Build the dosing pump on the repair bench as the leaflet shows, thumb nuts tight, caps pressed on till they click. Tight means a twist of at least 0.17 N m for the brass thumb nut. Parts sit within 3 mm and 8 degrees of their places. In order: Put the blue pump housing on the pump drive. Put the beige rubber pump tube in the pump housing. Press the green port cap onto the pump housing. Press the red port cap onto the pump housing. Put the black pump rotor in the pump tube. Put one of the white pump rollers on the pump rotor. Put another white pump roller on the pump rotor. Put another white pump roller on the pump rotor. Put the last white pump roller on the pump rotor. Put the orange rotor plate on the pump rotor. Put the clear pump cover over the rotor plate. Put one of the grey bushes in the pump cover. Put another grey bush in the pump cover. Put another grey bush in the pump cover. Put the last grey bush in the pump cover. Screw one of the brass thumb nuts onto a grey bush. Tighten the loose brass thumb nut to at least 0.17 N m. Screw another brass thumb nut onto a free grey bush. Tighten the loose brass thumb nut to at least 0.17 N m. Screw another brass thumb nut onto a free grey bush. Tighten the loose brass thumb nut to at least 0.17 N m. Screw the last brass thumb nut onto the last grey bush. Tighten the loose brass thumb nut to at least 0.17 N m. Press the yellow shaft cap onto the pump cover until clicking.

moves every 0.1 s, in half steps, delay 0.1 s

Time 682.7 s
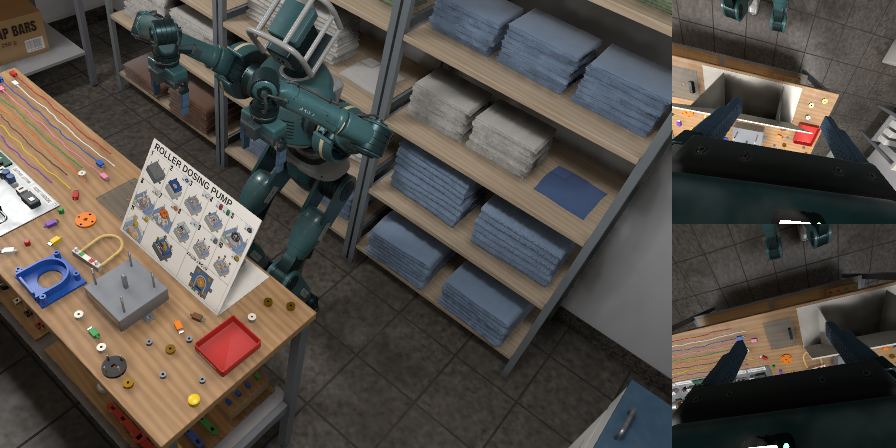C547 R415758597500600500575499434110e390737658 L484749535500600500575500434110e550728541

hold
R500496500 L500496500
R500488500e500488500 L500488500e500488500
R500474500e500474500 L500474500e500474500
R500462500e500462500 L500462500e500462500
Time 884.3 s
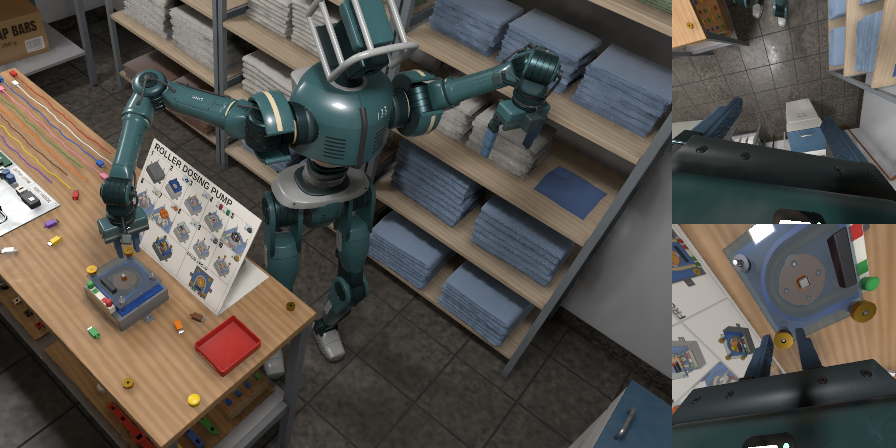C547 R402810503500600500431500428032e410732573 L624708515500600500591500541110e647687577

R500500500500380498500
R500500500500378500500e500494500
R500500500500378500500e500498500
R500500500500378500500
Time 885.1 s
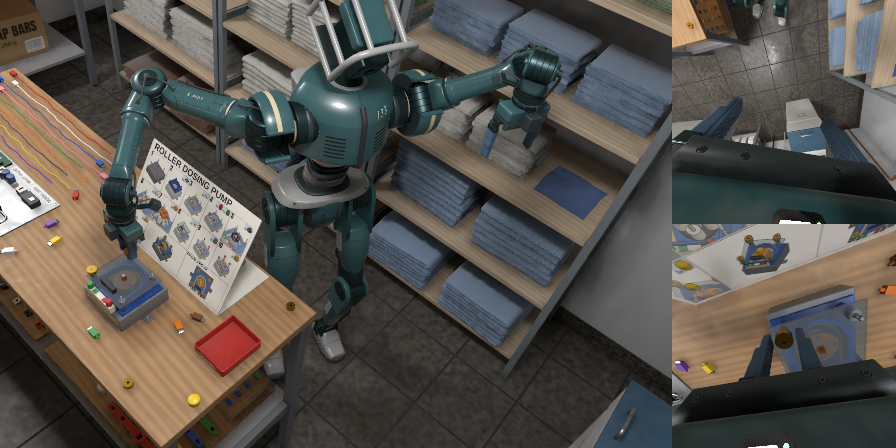C547 R402810503500600500583500444031e409729573 L624708515500600500591500541110e647687577

R500500500500466500500
hold
hold
R500502502500548500500
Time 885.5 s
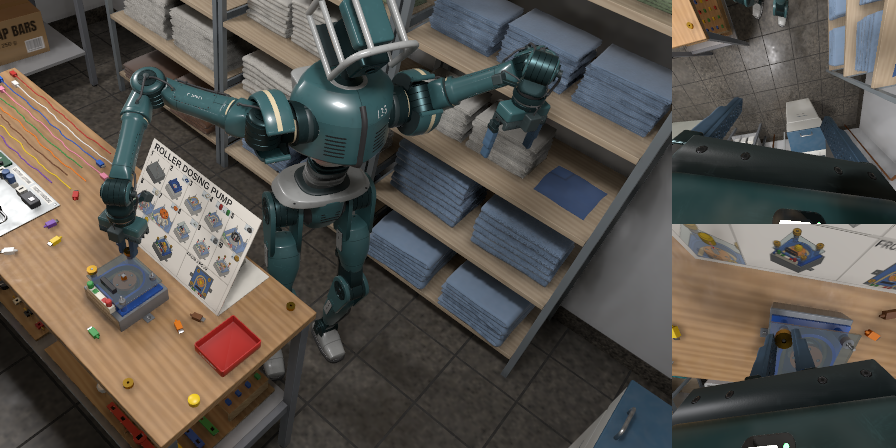C547 R402810503500600500594500466022e409729573 L624708515500600500591500541110e647687577

R500502502500598500500e500506500
R500502502500620500500
R500500500500622500500e501508506
R500500500500622500500
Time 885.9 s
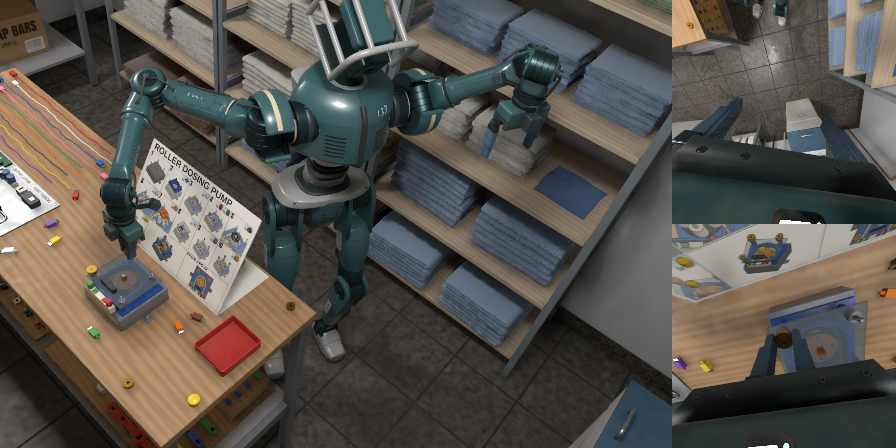C547 R402810503500600500554500416022e409730573 L624708515500600500591500541110e647687577

R500500500500622500500e501508506
R500500500500622500500
R500500500500622502500e501510506
R500500500500622502500
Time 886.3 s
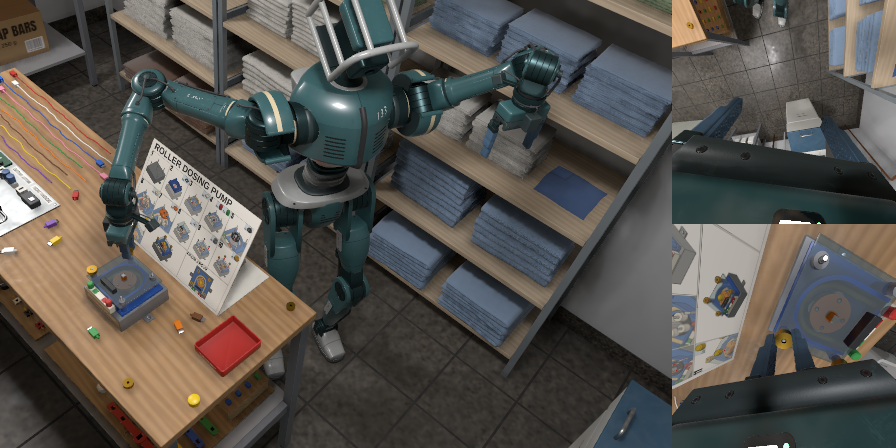C547 R402810503500600500470500405022e410731573 L624708515500600500591500541110e647687577

R500500500500622502500e501508506
R500500500498622502500
R500500500498622502500e500510502
R500500500500622502500
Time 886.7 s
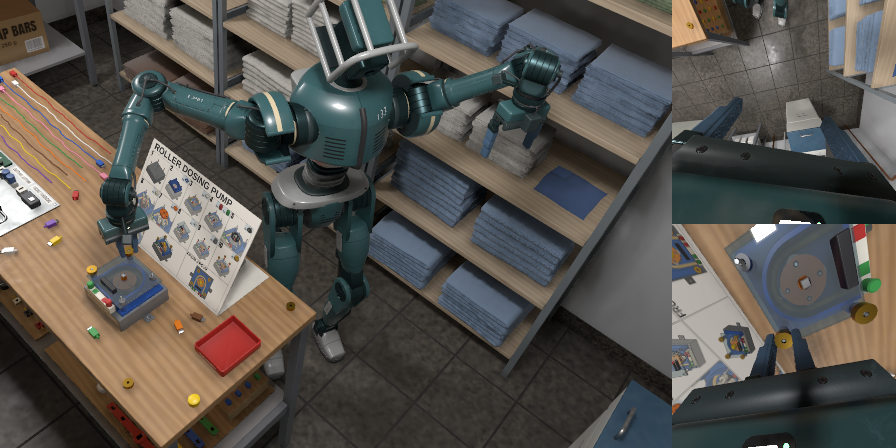C547 R402810504500600500407500462022e410733574 L624708515500600500591500541110e647687577

R500500500500622500500e500508502
R500500500500622502500e502514502
R500500500500622502500
R498500500500624502500e501510504
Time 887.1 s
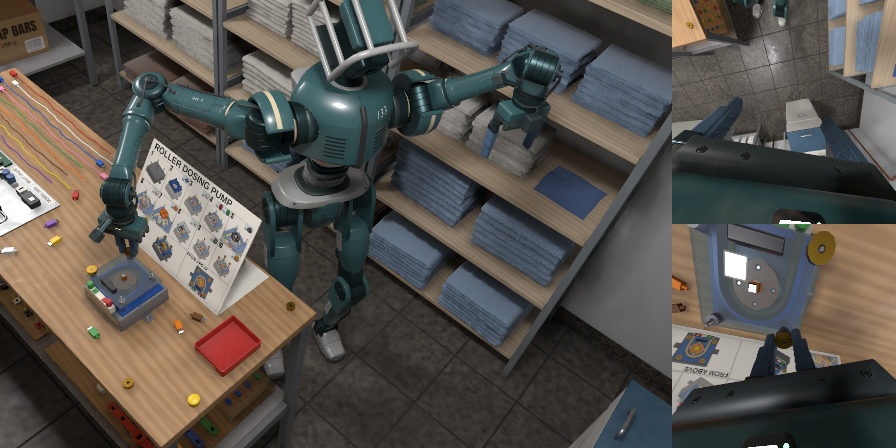C547 R402810504500600500412500547022e410735574 L624708515500600501591500541110e647687577

R498500500500622502500
R498500500500622502500e501510504
R498500500500622502500
R498500500500622502500e502514502
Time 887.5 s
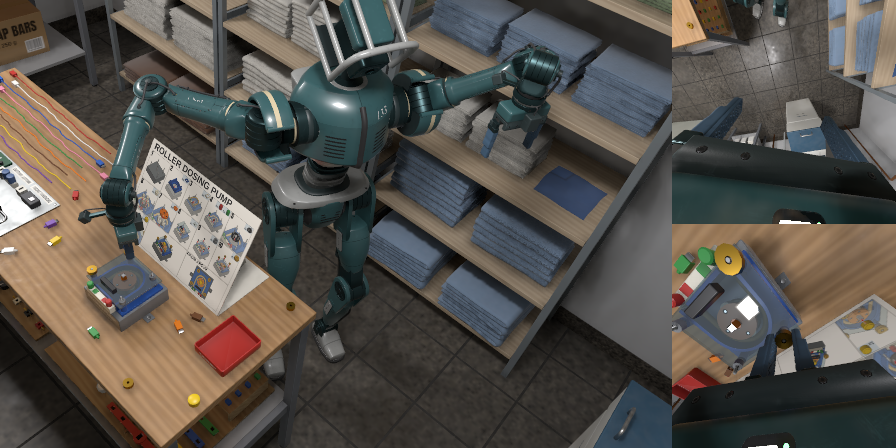C547 R402810503501600500480500598022e410737575 L624708515500600500591500541110e647687577

R498500500500622502500
R498500500500622502500e502514502
R498500500500622502500
R498500500500624502500e503518506
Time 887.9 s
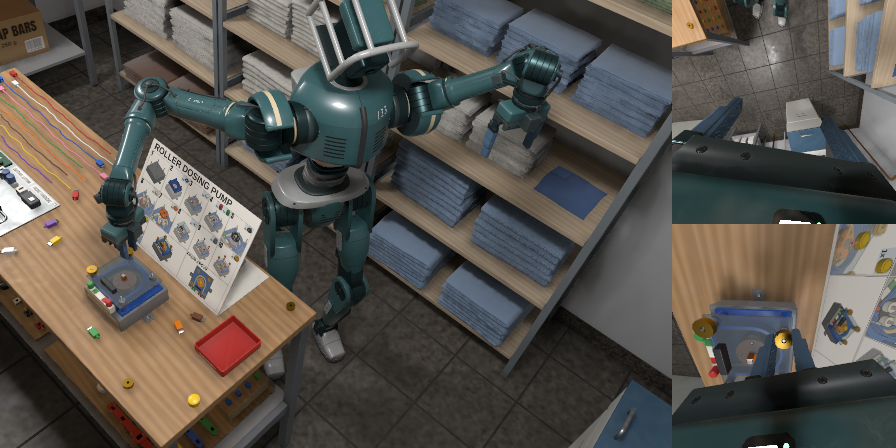C547 R402811503501600500563499578022e410739575 L624708515500600500591500541110e647687577

R498500500500616502500
R498500500500574502500
R498500500500520502515
R498500500500456502510e500498500
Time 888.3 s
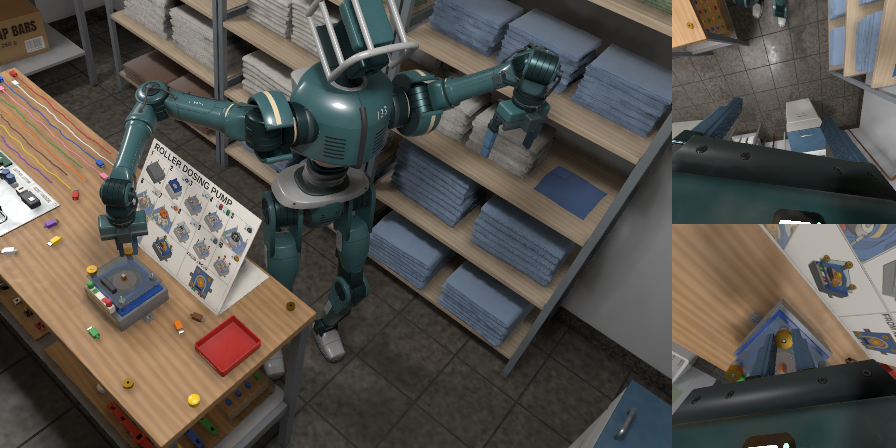C547 R402811503501600500597499524022e411741576 L624708515500600500591500541110e647687577

R500500500500406500500
R502500500500382500500e498486498
R500500500500378500500e498488498
R500500500500380500500
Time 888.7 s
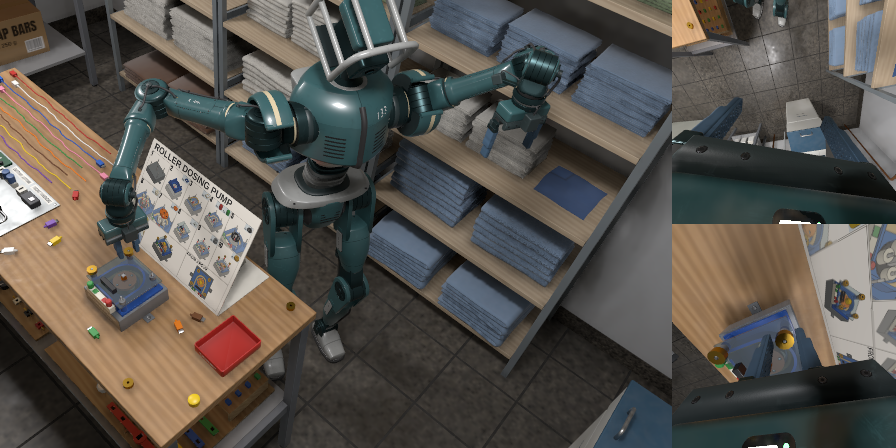C547 R402811503500600500563500578032e410739575 L624708515500600500591500541110e647687577

R500500500500380500500e498486498
R502500500500378500500e500494500
R500500500500378500500
R500500502500378500500e499486496
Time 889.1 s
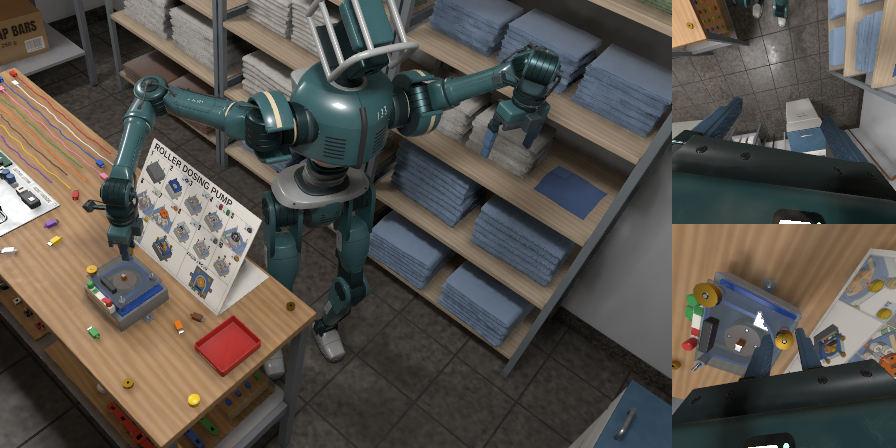C547 R402810503500600500481500598032e410736575 L624708515500600500591500541110e647687577

R500500502502378500500e499492496
R500500500500378500500
R500500500500380500500e498492498
R500500500500380500500
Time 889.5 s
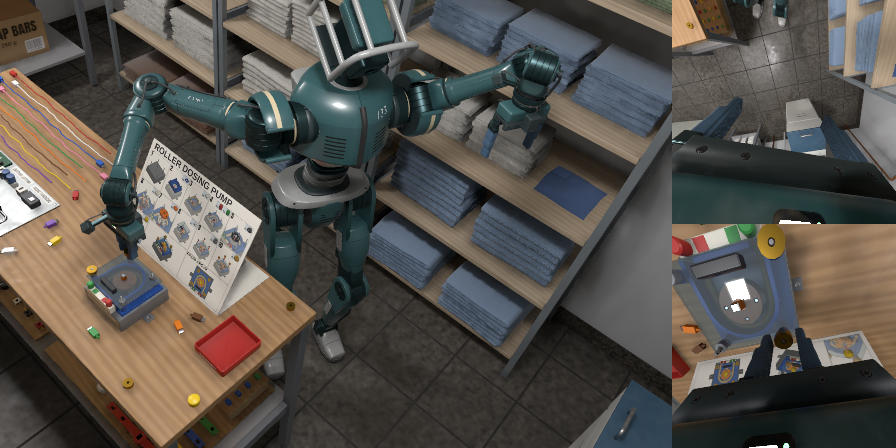C547 R402811504500600500412500548032e410734574 L624708515500600501591500541110e647687577

R502500498500378500500e499494496
R500500500500378500500
R500500500500378500500e500496500
R500500500502380500500
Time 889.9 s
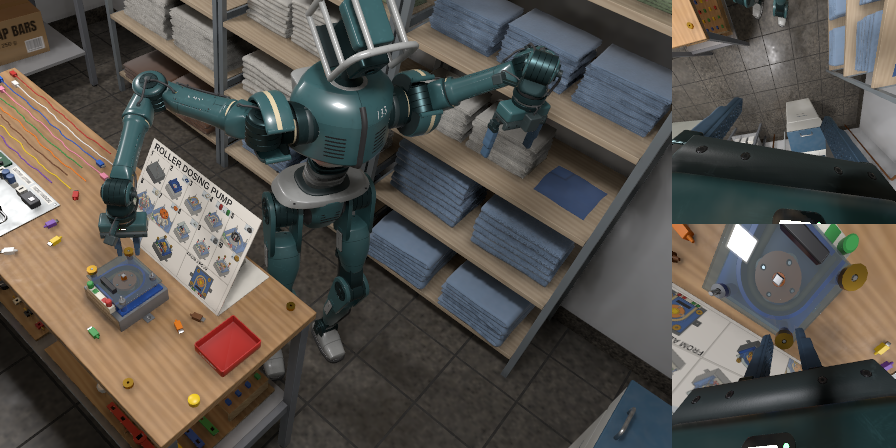C547 R402811504500600500407500464032e410732574 L624708515500600500591500541110e647687577

R500500500502380500500e499494496
R500500500500378500500e500496500
R500500500500378498500e500498500
R500500500500378498500
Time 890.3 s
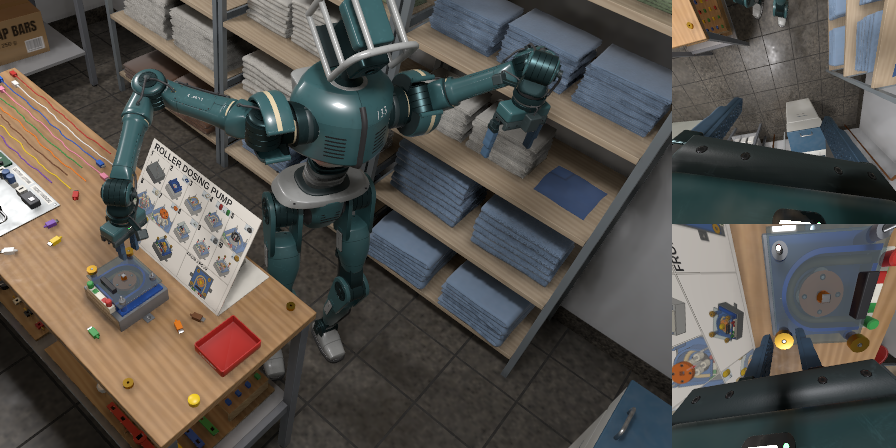C547 R402810503500600500468499405032e410731574 L624708515500600500591500541110e647687577

R500500500502378500500e499494496
R500500500500378500500
R500500500500380500500e500498500
R500500500500380500500
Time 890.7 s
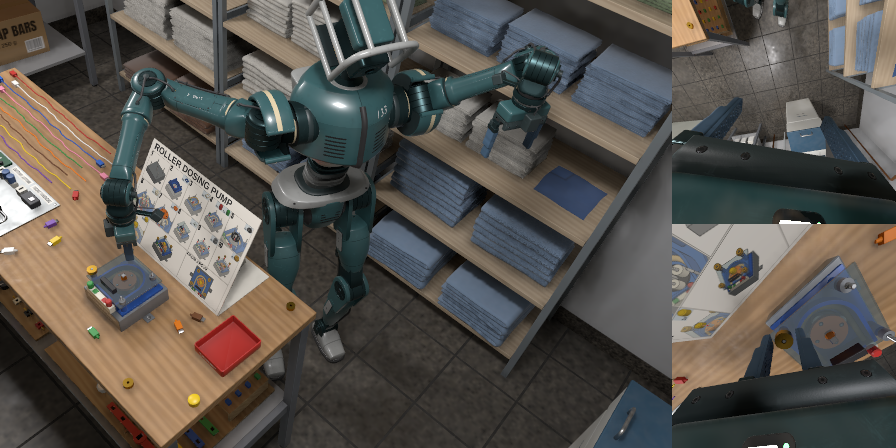C547 R402810503500600500552500415032e409730573 L624708515500600500591500541110e647687577

R500500500500386500481e500500498
R500500500502424500500
R500500500500466500500
R500500500500490500500
